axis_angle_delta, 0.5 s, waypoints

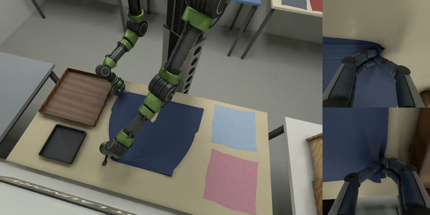R 345 -98 17, 0 0 -100, 54 -84 0, 0, tips 0 0 141, 12 15 144, -12 13 145. L 624 204 18, 0 0 -100, 54 -84 0, 0, tips 0 5 143, 12 -8 145, -12 -9 146. Base. Camera 591 529 1016, -34 -32 -88, -73 68 3

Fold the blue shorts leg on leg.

right position: 0.0 0.0 2.5; rotation: -0.86 0.26 0.44 0.5; thumb: 0.0 1.8 -1.2; index: 0.0 -1.4 -0.6; middle: 0.0 -1.7 -0.8
left position: -0.1 0.1 0.6; rotation: -0.11 -0.66 -0.74 0.5; thumb: 0.0 -2.3 -1.4; index: 0.0 1.9 -1.0; middle: 0.0 2.0 -1.0
base: 0.0 0.0 0.0
